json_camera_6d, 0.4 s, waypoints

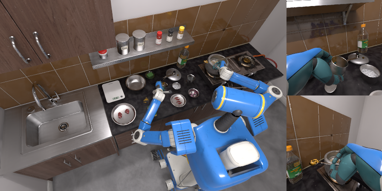R 595 -253 1378, -37 -10 93, 71 -67 21, 0, tips 18 35 107, 19 53 108, 7 44 65. L 169 -73 1420, 42 9 90, 40 87 -28, 46, tips 16 -18 124, 21 -79 125, 3 -78 126. Base. Camera 2105, 3 -55 -84
{"right": {"position": [0.595, -0.253, 1.378], "rotation": [-0.601, -0.735, -0.315, 0.710, -0.672, 0.211], "gripper": 0.000, "thumb": [0.018, 0.035, 0.107], "index": [0.019, 0.053, 0.108], "middle": [0.007, 0.044, 0.065]}, "left": {"position": [0.169, -0.073, 1.420], "rotation": [0.813, -0.481, -0.328, 0.404, 0.872, -0.276], "gripper": 0.046, "thumb": [0.016, -0.018, 0.124], "index": [0.021, -0.079, 0.125], "middle": [0.003, -0.078, 0.126]}, "base": [0.000, 0.000, 0.000]}

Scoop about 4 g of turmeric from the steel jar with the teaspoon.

{"right": {"position": [0.693, -0.278, 1.404], "rotation": [-0.442, -0.872, -0.212, 0.881, -0.467, 0.083], "gripper": 0.000, "thumb": [0.019, 0.037, 0.106], "index": [0.020, 0.050, 0.106], "middle": [0.006, 0.044, 0.068]}, "left": {"position": [0.189, -0.072, 1.449], "rotation": [0.658, -0.513, -0.550, 0.321, 0.853, -0.411], "gripper": 0.032, "thumb": [0.018, -0.054, 0.113], "index": [0.021, -0.062, 0.122], "middle": [0.004, -0.060, 0.121]}, "base": [0.000, 0.000, 0.000]}
